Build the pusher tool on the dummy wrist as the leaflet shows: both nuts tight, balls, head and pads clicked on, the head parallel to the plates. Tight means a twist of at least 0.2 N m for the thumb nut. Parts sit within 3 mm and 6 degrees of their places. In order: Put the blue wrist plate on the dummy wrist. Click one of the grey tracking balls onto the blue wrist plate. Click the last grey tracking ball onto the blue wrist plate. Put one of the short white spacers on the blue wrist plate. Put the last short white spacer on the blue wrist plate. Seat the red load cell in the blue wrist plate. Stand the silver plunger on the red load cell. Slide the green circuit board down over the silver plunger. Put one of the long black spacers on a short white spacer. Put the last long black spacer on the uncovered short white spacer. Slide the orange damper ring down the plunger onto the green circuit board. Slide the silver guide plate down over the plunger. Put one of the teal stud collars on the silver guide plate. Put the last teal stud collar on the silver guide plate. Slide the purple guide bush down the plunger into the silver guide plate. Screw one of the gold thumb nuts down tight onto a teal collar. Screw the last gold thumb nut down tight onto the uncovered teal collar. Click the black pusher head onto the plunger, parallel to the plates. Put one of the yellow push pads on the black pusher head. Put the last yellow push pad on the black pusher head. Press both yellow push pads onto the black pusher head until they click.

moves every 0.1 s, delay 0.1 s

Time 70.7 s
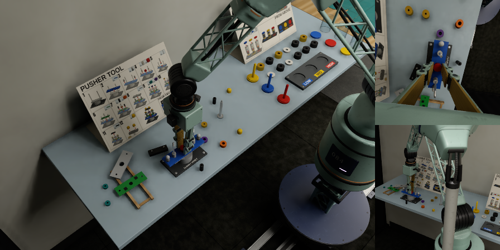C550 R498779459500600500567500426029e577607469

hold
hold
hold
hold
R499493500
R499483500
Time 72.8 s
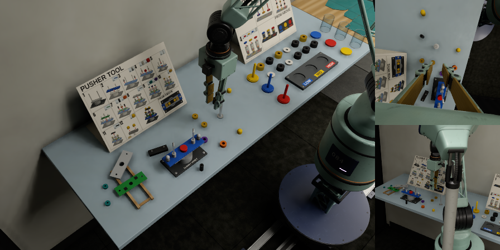C550 R531760504499600499567500426034e608586495

R519507527
R515509520
R511511515
R507511508
R502508503
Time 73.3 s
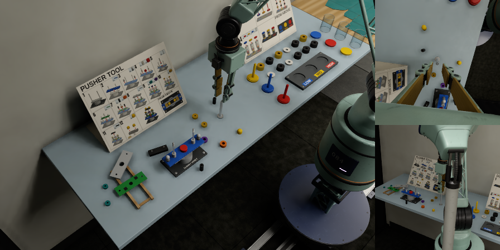C550 R538765514500600499567500426034e608586500

R500504500
hold
hold
hold
hold
R499505500
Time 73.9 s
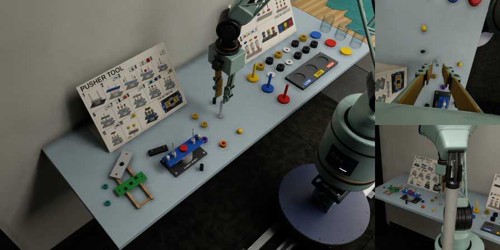C550 R538766514500600500567500426034e607587500

R499512500
R498519500
R499523499
R500522499
R502517500
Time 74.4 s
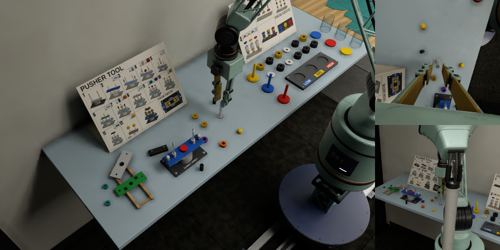C550 R537774514501600500567500426034e599591501

R502511500
R501507500
hold
hold
hold
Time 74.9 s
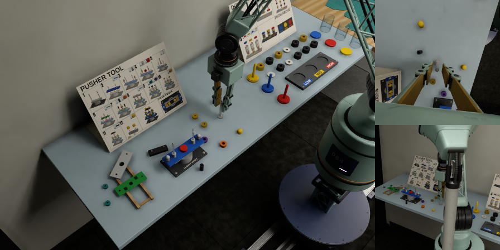C550 R538779514500600500567500426034e597593502

hold
R500500500500500500466
hold
hold
hold
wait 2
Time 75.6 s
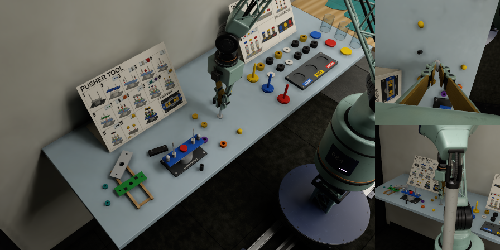C550 R538779514500600500567500426011e597593502

hold
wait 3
R500493500
R499483498
R495469494
R490459489
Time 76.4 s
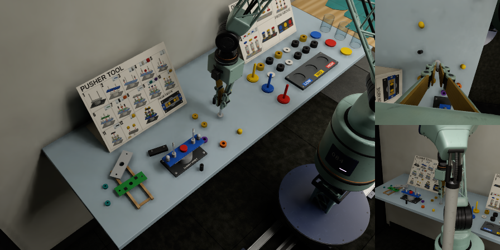C550 R538774514500600500567500426010e602589500

R485458480
R480465471
R476473465
R474476462
R472477461
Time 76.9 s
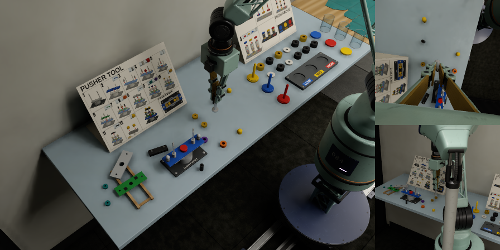C550 R528755500501600502567501426010e609585490

R471477461
R472478459
R473479458
R472479459
R471479460
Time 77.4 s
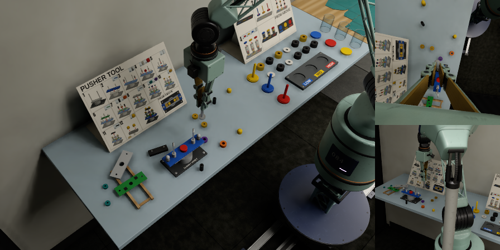C550 R513742478501600502567501426010e606587480

R469484460
R470493461
R477511469
R485528479
R493536490
